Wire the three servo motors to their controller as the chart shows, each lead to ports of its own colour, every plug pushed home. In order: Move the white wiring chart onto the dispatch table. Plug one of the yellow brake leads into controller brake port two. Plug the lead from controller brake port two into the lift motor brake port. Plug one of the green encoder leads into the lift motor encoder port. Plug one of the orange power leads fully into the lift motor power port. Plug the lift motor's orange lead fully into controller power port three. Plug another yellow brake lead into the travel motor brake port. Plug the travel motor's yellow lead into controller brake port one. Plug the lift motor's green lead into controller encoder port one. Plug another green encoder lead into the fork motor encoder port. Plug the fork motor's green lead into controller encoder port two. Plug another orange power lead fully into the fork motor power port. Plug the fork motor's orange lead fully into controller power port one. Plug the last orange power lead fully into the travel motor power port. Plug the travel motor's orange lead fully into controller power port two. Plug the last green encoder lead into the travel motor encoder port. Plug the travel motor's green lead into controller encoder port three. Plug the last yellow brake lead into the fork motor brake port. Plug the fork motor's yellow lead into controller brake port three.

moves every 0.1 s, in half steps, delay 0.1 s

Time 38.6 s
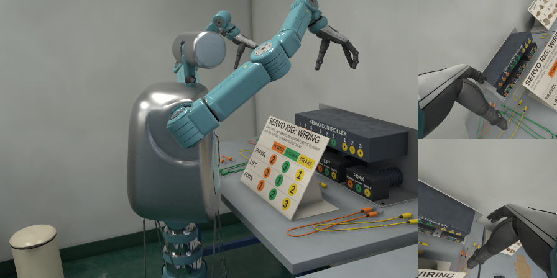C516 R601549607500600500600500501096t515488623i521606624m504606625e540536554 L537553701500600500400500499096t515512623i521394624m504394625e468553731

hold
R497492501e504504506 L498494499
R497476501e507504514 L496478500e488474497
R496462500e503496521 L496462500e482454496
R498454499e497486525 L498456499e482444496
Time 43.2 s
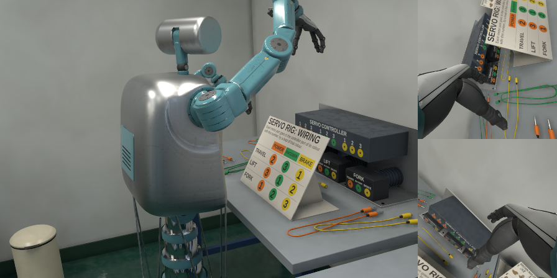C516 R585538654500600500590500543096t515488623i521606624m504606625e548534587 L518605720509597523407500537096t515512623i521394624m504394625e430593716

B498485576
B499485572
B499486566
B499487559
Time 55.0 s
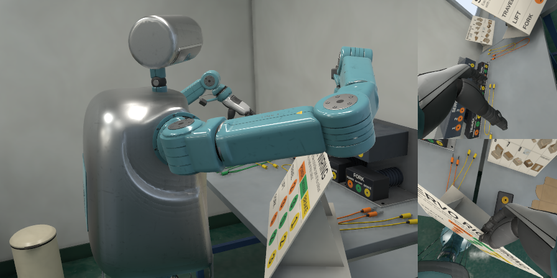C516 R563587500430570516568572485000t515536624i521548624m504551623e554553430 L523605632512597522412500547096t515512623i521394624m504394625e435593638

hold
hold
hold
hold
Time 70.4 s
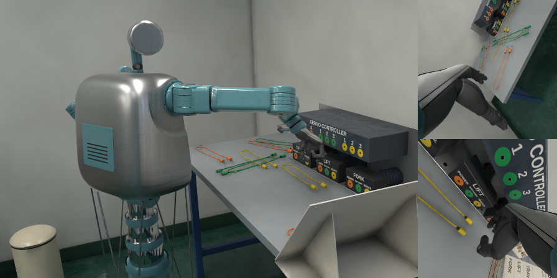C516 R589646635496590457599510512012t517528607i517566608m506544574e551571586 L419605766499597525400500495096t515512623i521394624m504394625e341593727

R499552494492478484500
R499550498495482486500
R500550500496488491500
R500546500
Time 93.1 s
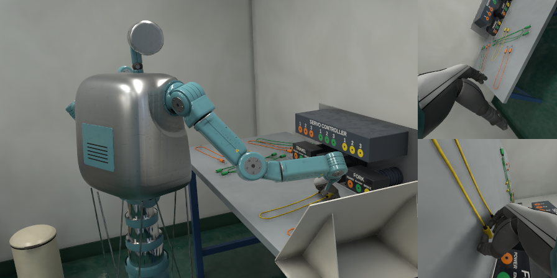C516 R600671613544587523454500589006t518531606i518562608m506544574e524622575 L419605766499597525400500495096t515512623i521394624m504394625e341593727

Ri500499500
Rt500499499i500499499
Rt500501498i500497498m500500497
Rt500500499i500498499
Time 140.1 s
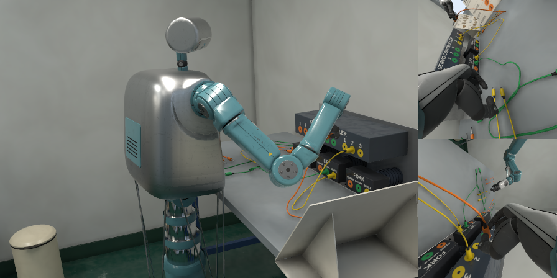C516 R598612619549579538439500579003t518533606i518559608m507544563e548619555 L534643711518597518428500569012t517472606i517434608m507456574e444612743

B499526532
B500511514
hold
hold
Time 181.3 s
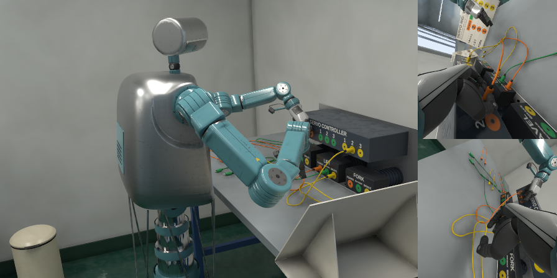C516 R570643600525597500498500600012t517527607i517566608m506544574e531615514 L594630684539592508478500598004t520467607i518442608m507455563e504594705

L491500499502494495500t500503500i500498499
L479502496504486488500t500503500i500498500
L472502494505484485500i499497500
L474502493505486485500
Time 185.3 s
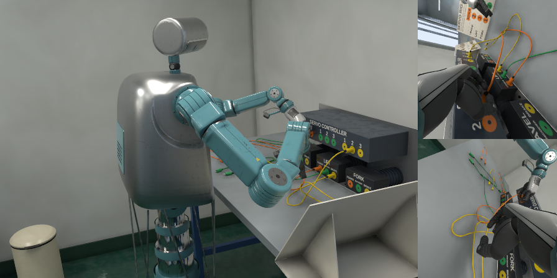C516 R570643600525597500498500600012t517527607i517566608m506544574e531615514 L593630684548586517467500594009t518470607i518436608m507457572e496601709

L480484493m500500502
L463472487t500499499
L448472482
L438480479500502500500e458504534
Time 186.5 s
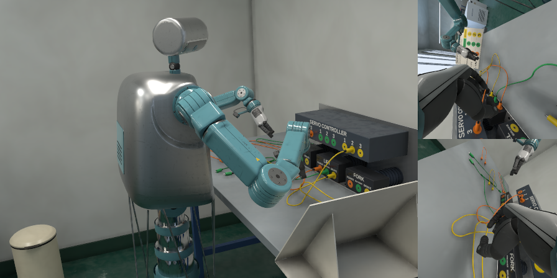C516 R570643600525597501498500600012t517527607i517566608m506544574e531615514 L554628683556583502498499600012t517472606i517433608m507457575e466603727

L480514519499510498500
L495506509500504500500
L501502502
L500500500
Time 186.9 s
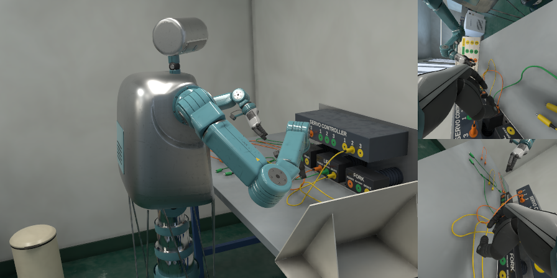C516 R570643600525597500498500600012t517527607i517566608m506544574e531615514 L550631687557582497505500600012t517472606i517433608m507457575e460602729

B500501500
B498505495
B495512486
B492522475
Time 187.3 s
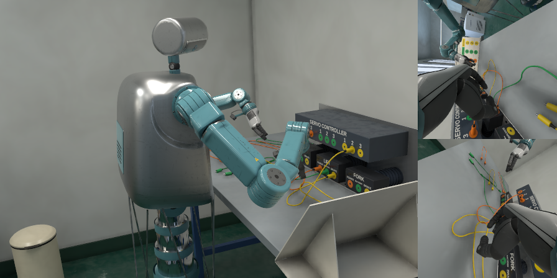C516 R569643599525597500499500600012t517527607i517566608m506544574e530615514 L551631686557582497506500600012t517472606i517433608m507457575e460602729

B489531465
B486539456
B483545448
B481551441
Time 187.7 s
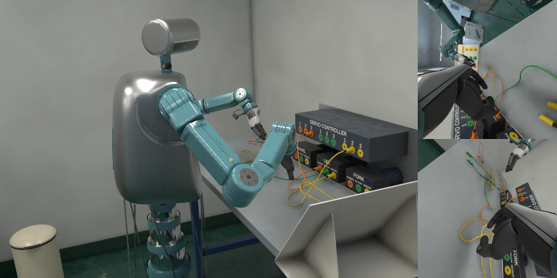C516 R559643598525597498510500599012t517527607i517566608m506544574e513615517 L550631687556582491517500599012t517472606i517433608m507457575e465602738

B480557436
B479561431
B479563428
B478565426
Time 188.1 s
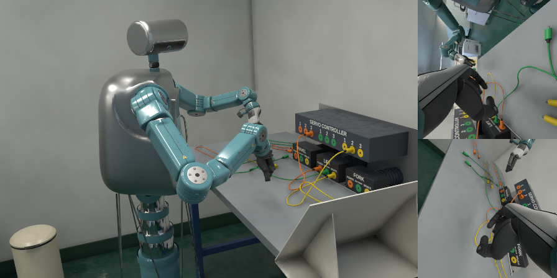C516 R540643599524597493530500595012t517527607i517566608m506544574e480615528 L549631687553582479536500593012t517472606i517433608m507457575e475602754

B478565426
B479563428
B480561431
B480557435
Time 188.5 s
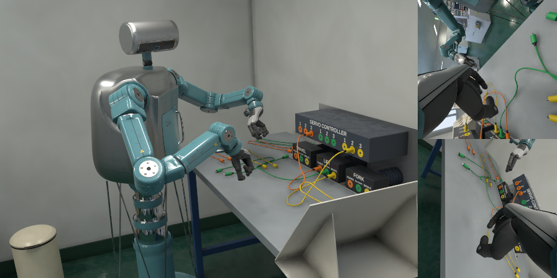C516 R520643603522597488550500586012t517527607i517566608m506544574e446615548 L548631688547582468556500583012t517472606i517433608m507457575e492602769

B482552441
B484545448
B486538456
B488530464
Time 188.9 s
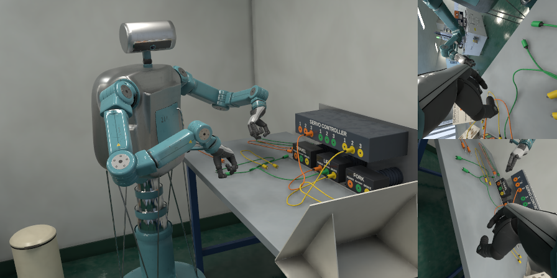C516 R505643610519597484564500577012t517527607i517566608m506544574e422615569 L548631688541582461570500572012t517472606i517433608m507457575e507602779

B491522474
B495514484
hold
hold
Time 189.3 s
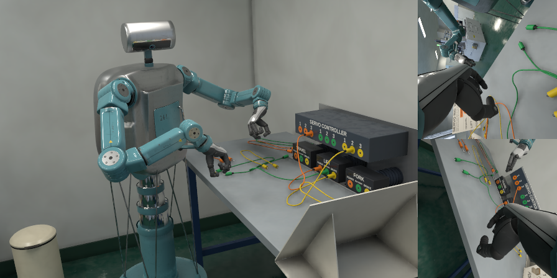C516 R500643614518597483570500572012t517527607i517566608m506544574e412615581 L548631688538582458574500567012t517472606i517433608m507457575e515602782

hold
hold
hold
hold
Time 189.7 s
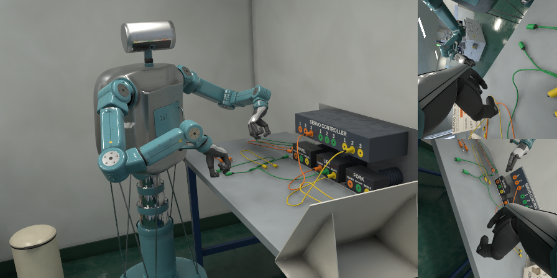C516 R500643613518597483569500572012t517527607i517566608m506544574e412615580 L548631688538582458574500567012t517472606i517433608m507457575e515602782

hold
E502500
E516501
E542501
E574502
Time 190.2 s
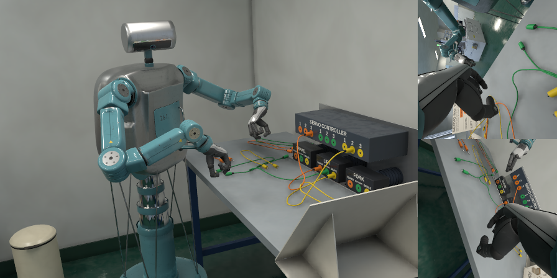C516 R500643613518597483569500572012t517527607i517566608m506544574e412615581 L548631688538582458574500567012t517472606i517433608m507457575e515602782

E604503
E630503
E647503
E655503
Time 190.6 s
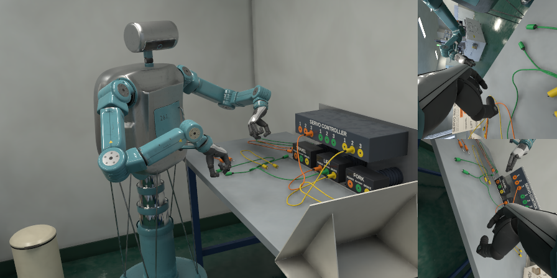C516 R500643613518597483569500572012t517527607i517566608m506544574e412615581 L548631688538582458574500567012t517472606i517433608m507457575e515602782

E654504
E642504
E622503
E593502
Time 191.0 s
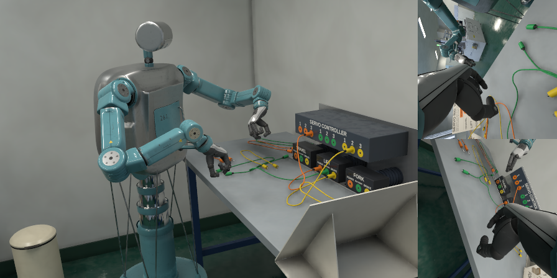C516 R500643613518597483569500572012t517527607i517566608m506544574e412615581 L548631688538582458574500567012t517472606i517433608m507457575e515602782

E559501
hold
hold
hold
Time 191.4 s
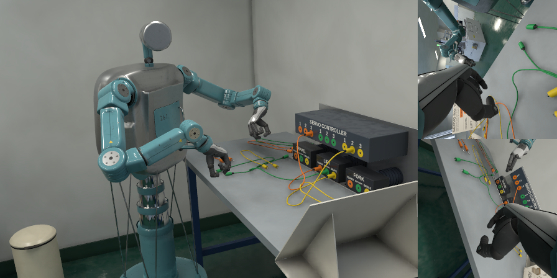C516 R500643613518597483569500572012t517527607i517566608m506544574e412615581 L548631688538582458574500567012t517472606i517433608m507457575e515602782

hold
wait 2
L500512525498508500500
L506526551499518498500
L526538560497526497500
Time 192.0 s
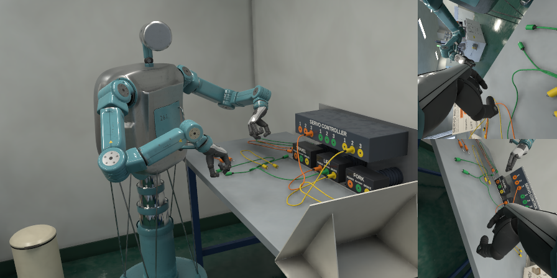C516 R500643613518597483569500572012t517527607i517566608m506544574e412615581 L548631690537582457576500565012t517472606i517433608m507457575e514602783

L547548553497530497500
L560564540497532497500
L561574528497532497500
L543580517497526497500
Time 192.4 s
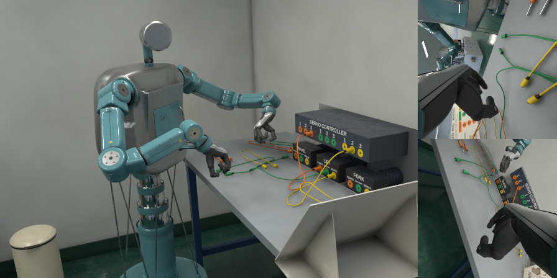C516 R500643613518597483569500572012t517527607i517566608m506544574e412615581 L556642701529580448588500548012t517472606i517433608m507457575e514604782

L525578508499518498500
L510568502500510498500
L502552500
L500530500
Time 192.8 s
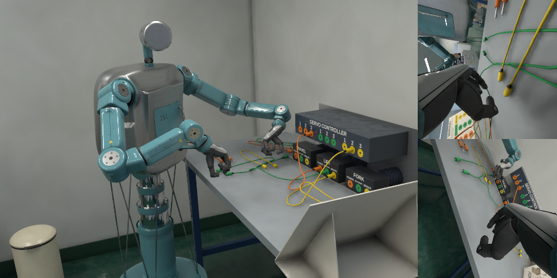C516 R500643613518597483570500572012t517527607i517566608m506544574e412615581 L562657703521579442594500535012t517472606i517433608m507457575e517608771

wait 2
L500500500500500500500
L500500500
L500502500
L502514499
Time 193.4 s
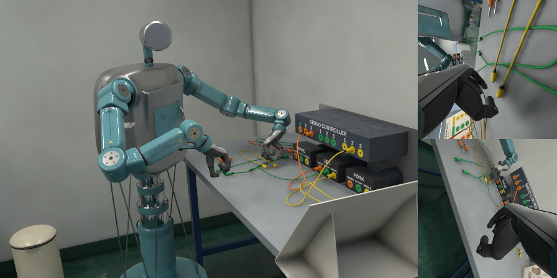C516 R500643613518597483569500572012t517527607i517566608m506544574e412615581 L562661703521579442594500535012t517472606i517433608m507457575e516609770

L505528497
L505532497
L502530499
L498526500
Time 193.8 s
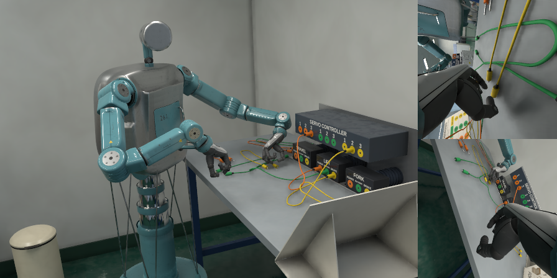C516 R500643613518597483569500572012t517527607i517566608m506544574e412615581 L563666702521579442594500535012t517472606i517433608m507457575e517610767

L496520499
L496512499
hold
hold
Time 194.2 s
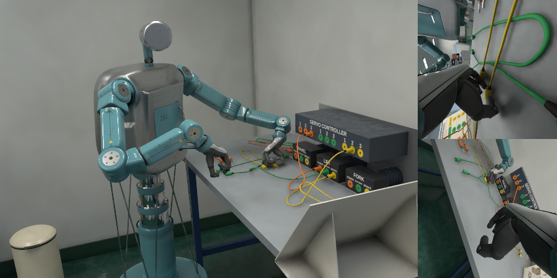C516 R500643613518597483569500572012t517527607i517566608m506544574e412615581 L562670702521579442594500535012t517472606i517433607m507457575e516612765

Lt500498500i500503500
Lt500496500i500505500
Lt500496500
Li500505500
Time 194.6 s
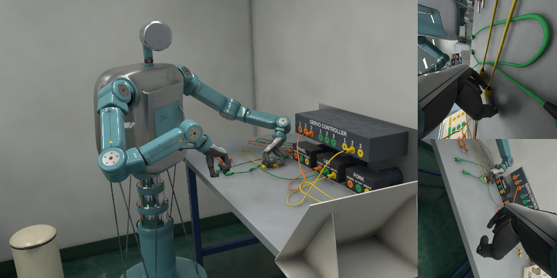C516 R500643613518597483569500572012t517527607i517566608m506544574e412615581 L562670702521579442594500535009t517470606i518436608m507457575e516612765

Lt500498500i500505500
Lt500498500i500505500
Lt500501499i500501499
Lt501499499i501502498m500500497
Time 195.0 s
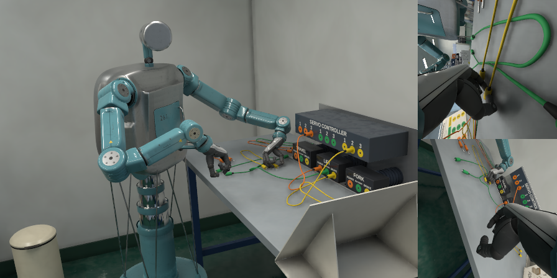C516 R500643613518597483569500572012t517527607i517566608m506544574e412615581 L562670702521579442594500535004t517468607i518441608m507457575e516612765

hold
Lt501496499i501503499m500500497
L500498500t500497499m500500497
L500494500i500504499m500500497
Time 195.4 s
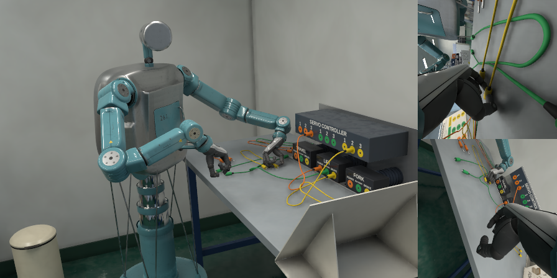C516 R500643613518597483569500572012t517527607i517566608m506544574e412615581 L562670702521579442594500535004t518468606i519441607m507456572e516612765

L500488500t500497499m500500497
L500478500m500500497
L500472500
L500480500m500500497
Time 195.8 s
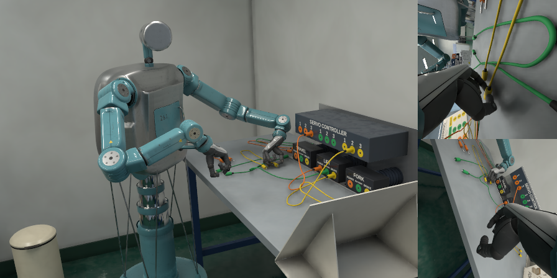C516 R500643613518597483569500572012t517527607i517566608m506544574e412615581 L562668702521579442594500535004t518467606i518441608m507456568e516611767

hold
hold
hold
hold
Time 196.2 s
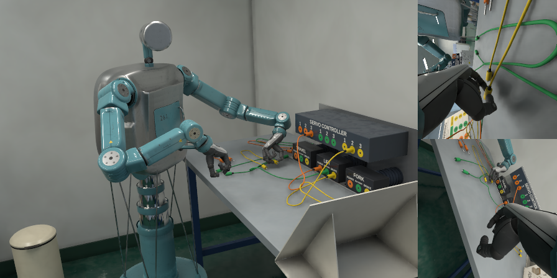C516 R500643613518597483569500572012t517527607i517566608m506544574e412615581 L562665702521579442594500535004t518467606i518441608m507456565e516611768

hold
L500500498
hold
hold
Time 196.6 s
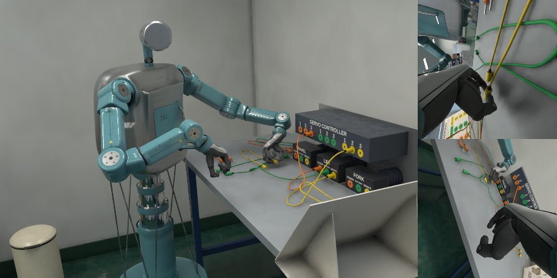C516 R500643613518597483569500572012t517527607i517566608m506544574e412615581 L562665702521579442594500535004t518467606i518441608m507456565e516611767

hold
hold
hold
hold
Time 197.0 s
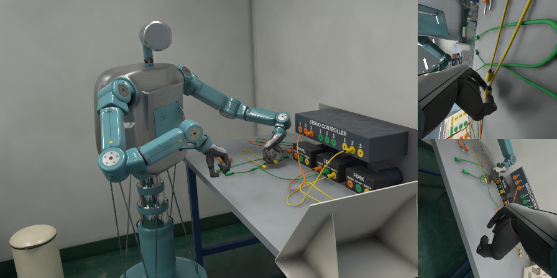C516 R500643613518597483569500572012t517527607i517566608m506544574e412615581 L562665702521579442594500535004t518467606i518441608m507456565e516611767

L500472500500496500500t500495498i501507497m500499500
L498440500500490500500t500491496i502510495e499482539
L496414499500480500500t500491495i502510494m500499499e494474558
L492402498500470500500t500490495i502511494
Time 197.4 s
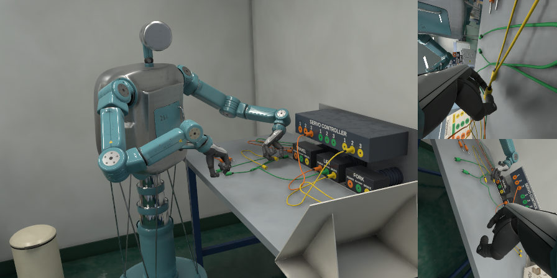C516 R500643613518597483569500572012t517527607i517566608m506544574e412615581 L562659702524579443593500538004t518467606i518441608m507456565e516609771

L491394496500466502500m500500499
L492396492500466502500m500500499
L491404487498468500500
L491412485498468500500
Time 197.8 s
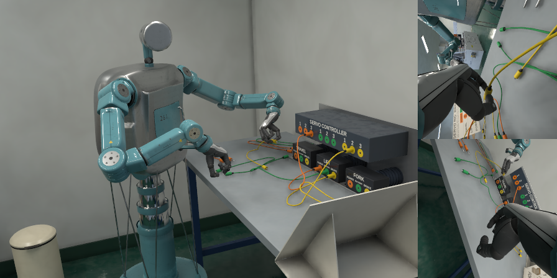C516 R500643613518597483569500572012t517527607i517566608m506544574e412615581 L561638701536579451581500558004t517467606i518441608m507455563e514603783

L494424482500468502500
L495438478500468502500
L496454476500470500500
L496468476500470500500
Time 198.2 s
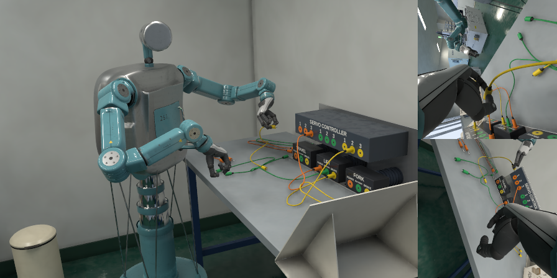C516 R500643613518597483569500572012t517527607i517566608m506544574e412615581 L560621698547579460565500576004t517467606i518441608m507455563e514597788

L498484475498470500500
L498498473498470500500
L499514471500470500500
L499526471500468500500
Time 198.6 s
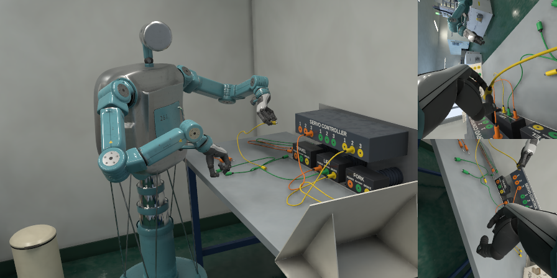C516 R500643613518597483569500572012t517527607i517566608m506544574e412615581 L560617693555579471547500588004t517467606i518441608m507455563e515597787

L500542473500468500500
L502556474498468500500
L506570475498468500500
L507582479500466500500
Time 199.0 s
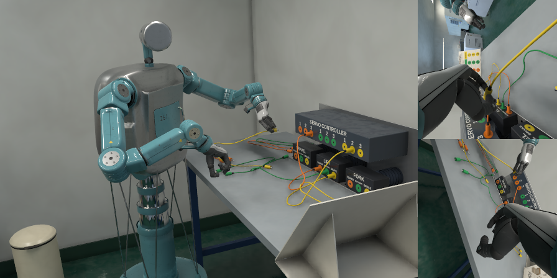C516 R500643613518597483569500572012t517527607i517566608m506544574e412615581 L560626688560579484525500597004t517467606i518441608m507455563e515603782

L512592484500466500500
L519596488500466500500
L528598497500466500500
L536594503502466500500
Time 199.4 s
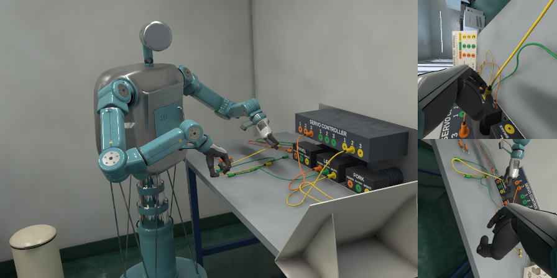C516 R500643613518597483569500572012t517527607i517566608m506544574e412615581 L563644684561579499501500600004t517467606i518441608m507455563e510615774

L549580512502466499500
L561564519500466498500
L572542524500472500500
L576522525500478500500
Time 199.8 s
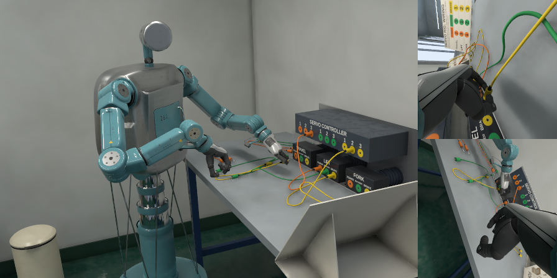C516 R500643613518597483569500572012t517527607i517566608m506544574e412615581 L573661687560579514477500597004t517467606i518441608m507455563e505623766

L568508523
L553502519
L532500514
hold
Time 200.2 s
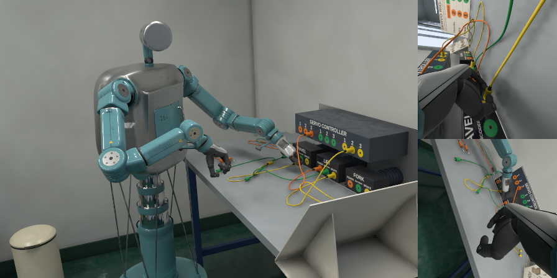C516 R500643613518597483569500572012t517527607i517566608m506544574e412615581 L587664691558579520467500594004t517467606i518441608m507455563e509621762

hold
hold
L510498502499498506500
L519498505498498510500
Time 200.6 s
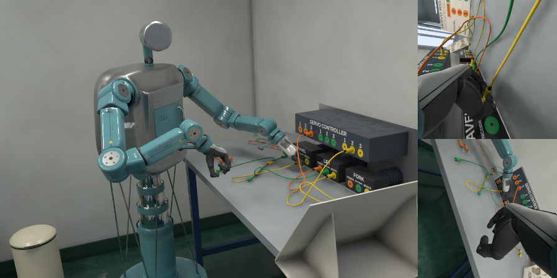C516 R500643613518597483569500572012t517527607i517566608m506544574e412615581 L588664692558579520467500595004t517467606i518441608m507455563e509621762

L523498506498498508500
L517500506499500504500
L510498502
hold
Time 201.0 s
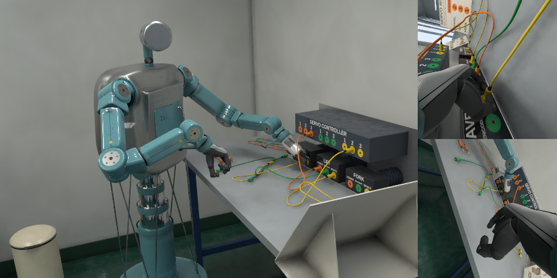C516 R500643613518597483569500572012t517527607i517566608m506544574e412615581 L592664693553582519466500594004t517467606i518441608m507455563e512618760

hold
hold
L509500506500504500500t501488494i503513492
L515500508500510500500t502484491i504517489
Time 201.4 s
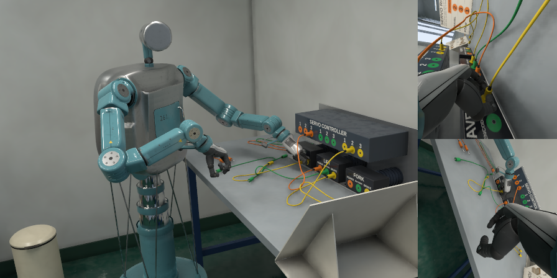C516 R500643613518597483569500572012t517527607i517566608m506544574e412615581 L592664693553582519467500594004t518467606i518441608m507455563e512618760

L517498508500512498500t502483491
L518498509500510498500t501483491
hold
L514500512500502500500
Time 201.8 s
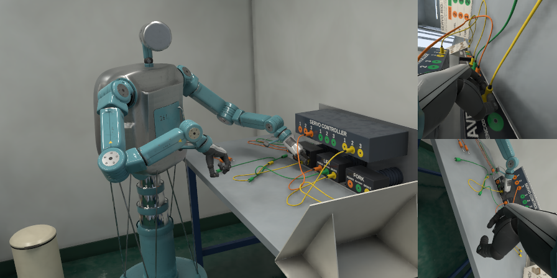C516 R500643613518597483570500572012t517527607i517566608m506544574e412615581 L593664693555582515474500597004t521467606i518442608m507455563e514616761

hold
hold
L517498515500500498500
L520496517
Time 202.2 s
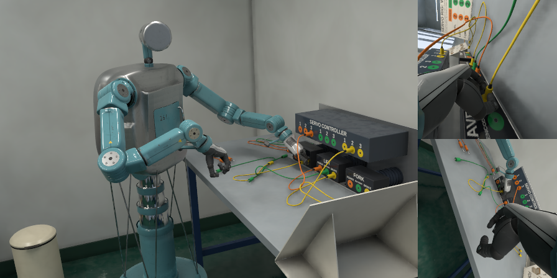C516 R500643613518597483570500572012t517527607i517566608m506544574e412615581 L594664693555583514475500597003t521467606i518442608m507455563e514616762

hold
L515498514
hold
Lt497484491
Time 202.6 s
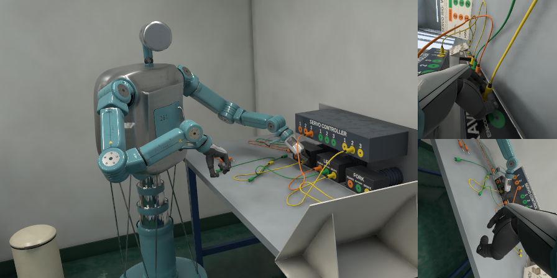C516 R500643613518597483570500572012t517527607i517566608m506544574e412615581 L595664694555582514476500597003t522466606i518441608m507455563e514615762

L510498511t497488493i503514492
L505498505t499496498i501505498
L501498502t500501500i500499500
L500500500500500500500
Lt500502500i500498500
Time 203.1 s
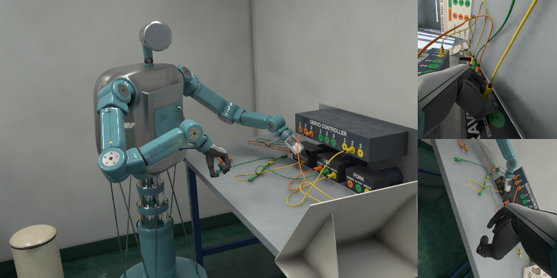C516 R500643613518597483569500572012t517527607i517566608m506544574e412615581 L595663694555582514475500597004t522467606i518441608m507455563e514615762

L500500500t500503501i500498500
L496498499t499506501i499494499m500500502
L479484493t497505500m500501505
L458472487t497502499i499497500m500500506
